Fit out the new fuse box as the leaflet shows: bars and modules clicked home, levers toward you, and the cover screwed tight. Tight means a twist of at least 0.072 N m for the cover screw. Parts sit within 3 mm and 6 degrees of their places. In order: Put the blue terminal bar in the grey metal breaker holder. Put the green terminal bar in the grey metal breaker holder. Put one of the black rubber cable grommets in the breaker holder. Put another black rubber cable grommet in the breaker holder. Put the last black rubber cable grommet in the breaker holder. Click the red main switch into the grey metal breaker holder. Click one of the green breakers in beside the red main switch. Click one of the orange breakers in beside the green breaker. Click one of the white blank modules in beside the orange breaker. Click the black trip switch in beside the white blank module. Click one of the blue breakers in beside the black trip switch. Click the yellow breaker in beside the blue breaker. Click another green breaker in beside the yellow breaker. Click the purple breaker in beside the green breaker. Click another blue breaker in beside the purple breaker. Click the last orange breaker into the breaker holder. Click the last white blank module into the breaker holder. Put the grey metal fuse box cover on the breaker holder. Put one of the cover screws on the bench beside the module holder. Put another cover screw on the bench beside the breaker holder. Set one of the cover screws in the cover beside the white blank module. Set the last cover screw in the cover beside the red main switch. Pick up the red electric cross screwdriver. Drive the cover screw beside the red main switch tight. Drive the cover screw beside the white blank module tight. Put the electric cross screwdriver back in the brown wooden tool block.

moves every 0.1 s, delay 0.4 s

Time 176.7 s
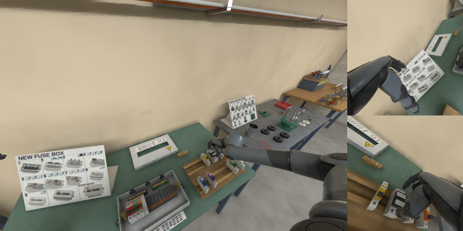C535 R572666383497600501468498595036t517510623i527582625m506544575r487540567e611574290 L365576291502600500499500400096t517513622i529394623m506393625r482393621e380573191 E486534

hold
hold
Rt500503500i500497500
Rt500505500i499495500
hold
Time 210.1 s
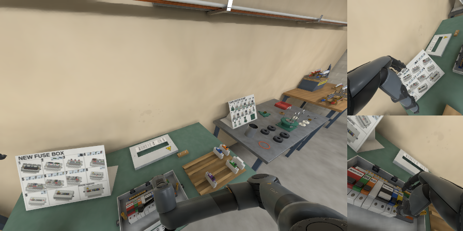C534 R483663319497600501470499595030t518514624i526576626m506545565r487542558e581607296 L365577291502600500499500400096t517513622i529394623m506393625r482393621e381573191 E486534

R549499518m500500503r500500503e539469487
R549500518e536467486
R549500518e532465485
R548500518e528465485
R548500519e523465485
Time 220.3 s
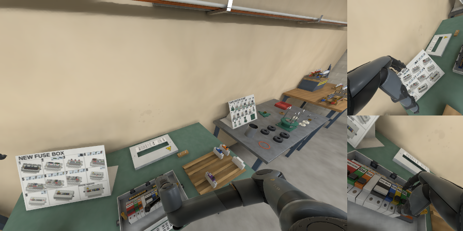C534 R485670320495600501467497594024t517518623i526572625m506545564r486542557e583604297 L365577291502600500499500400096t517513622i529394623m506393625r482393621e380573191 E486534

hold
hold
hold
R502507500t503518497i498482495
R502505500t503514498i499485496
R502503500t503512498i499488497
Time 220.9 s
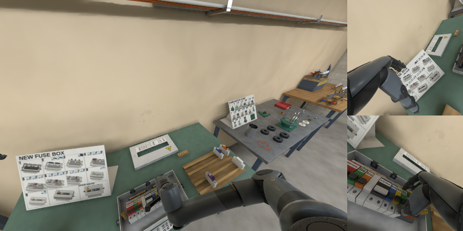C534 R485670321495600501467497594024t517518623i526572625m506545564r486542557e583604297 L365577291502600500499500400096t517513622i529394623m506393625r482393621e380573192 E486534

R501501500t503510499i499489498
R501500500t502509499i499490498
R501498500t502508499i499491498
R501497500
R501496500t501507500i499492499m500500501
R500495500r500500501
R500494500
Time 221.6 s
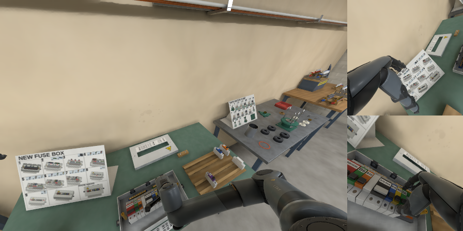C535 R486669320495600501467498594025t517517623i526573625m506545564r486542557e583604297 L365577291502600500499500400096t517513622i529394623m506393625r482393621e381573191 E486534

Rt501507499m500500501
hold
Rm500500501r500499501
Rt501506499i499492498m500500501
Rt500505499i499494499r500500501
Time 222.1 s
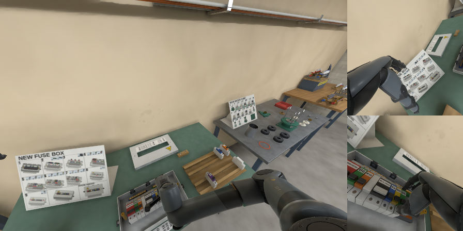C535 R486668320496600501467498594026t517517624i526573626m506545565r487542558e583604297 L365577291502600500499500400096t517513622i529394623m506393625r482393621e381573191 E486534

Rt500502500i500498500r500501500
R500496499t500500501i500501500m500500499r500501499
R500492500t500499500i500502500e500495504
R502489500t500498500i500502500e502493505
R511484502500501499500t500495500i500506500m500499503r500499502
R522482506500501498500t500493500i501508500m500500506r500499505
R534486509t500496499i501506499m500500506r500499505
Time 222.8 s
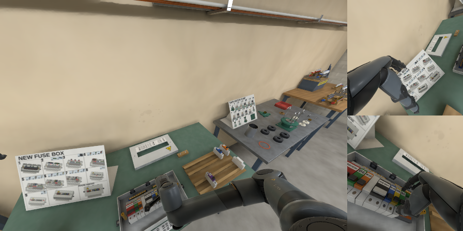C535 R485667320495600501467497594027t517516624i526574626m506545565r486543558e583603298 L365577291502600500499500400096t517513622i529394623m506393625r482393621e380573191 E486534

R543493512499501499500m500500506r500499505
R547498512r500499504e537471488
R548499513m500500503r500499503e536468487
R548501513e533467484
R547500513r500500501e529467482
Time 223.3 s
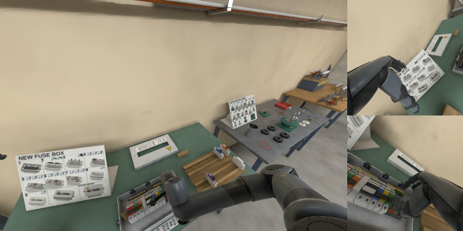C535 R497659323497600501468498595036t517510624i527582625m506544571r487541563e596595296 L365577291502600500499500400096t517513622i529394623m506393625r482393621e381573191 E486534

R546500512e525467482
R545500512e521468483
R546500513e518468483
R547500514e515468483
R548501513e512470484
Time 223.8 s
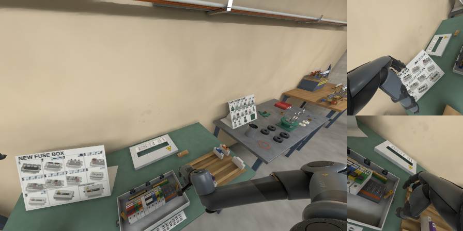C535 R522659330497600501468499595036t517510623i527582625m506544575r487540566e612577287 L365577291502600500499500400096t517513622i529394623m506393625r482393621e381573191 E486534

R547502513e509474485
R541506511e506483488
R533510509e503492493
R521514506
R512514504
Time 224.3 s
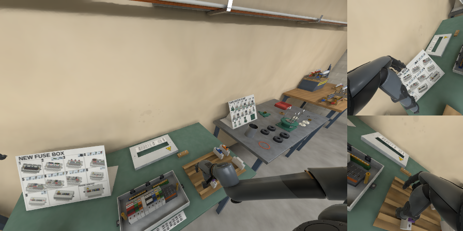C535 R547659337497600501468499595037t517510623i527582625m506544575r487540567e620560279 L365576291502600500499500400096t517513622i529394623m506393625r482393621e380572191 E486534

R504514501
R501514500
R499511500
R500508500
R500505500
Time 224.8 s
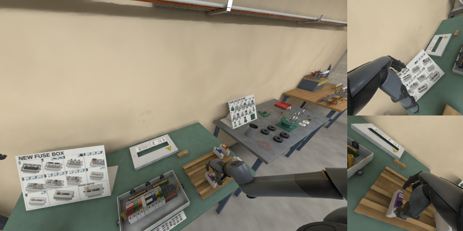C535 R560666341497600500468499595037t517510623i527582625m506544575r487540567e620561277 L365577291502600500499500400096t517513622i529394623m506393625r482393621e380573191 E486534

hold
hold
Rt500503500i500497500
Rt500505500i500495500
hold
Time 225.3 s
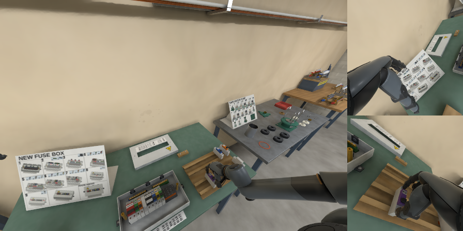C535 R559670341497600501468499595036t517510623i527582625m506544575r487540567e620565277 L365577291502600500499500400096t517513622i529394623m506393625r482393621e380573191 E486534

Rt500504500i500495500
Rt500503500i500495500
Rt500503500
Rt500503500i500496500
Rt500499500i500501500
Rt500506500i499493499m500500499r500500499
